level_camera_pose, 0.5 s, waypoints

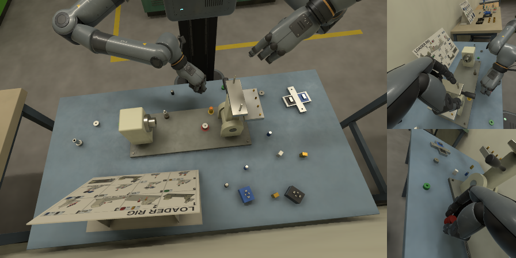R -23 685 493, 0 100 0, 86 0 -51, 15, tips 16 29 123, 25 60 125, 6 62 124, -13 42 57. L 166 408 410, -30 91 29, 70 0 71, 19, tips 17 -22 123, 26 -71 125, 6 -44 75, -13 -40 67. Base. Camera 752, -5 92 40, 100 5 0
R494671373500600500586500449015t500500500i500500500m500500500r500500500 L542602353470591529570500571019t500500500i500500500m500500500r500500500 B500500500

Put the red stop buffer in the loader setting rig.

R499666342500600501559500419000t502519494i499491497m500491497r500499500 L542602352r500500499
